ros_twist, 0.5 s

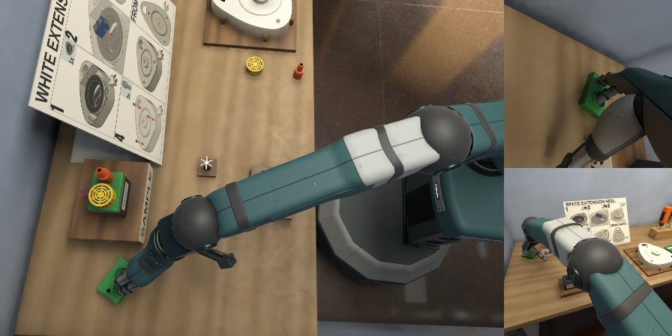R 747 326 32, 15 -25 -96, 66 75 -9, 96, tips 15 -12 123, 24 129 111, 4 106 125. Camera 604 366 769, -3 -32 -95, -99 -11 7

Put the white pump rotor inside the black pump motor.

twist: {linear: {x: -0.103, y: -0.043, z: 0.025}, angular: {x: -0.22, y: 0.39, z: 0.04}}
gripper: {position: 0.096}
thumb: {thumb_x: 0.000, thumb_y: 0.000, thumb_z: 0.000}
index: {index_x: 0.000, index_y: 0.000, index_z: 0.000}
middle: {middle_x: 0.000, middle_y: 0.000, middle_z: 0.000}
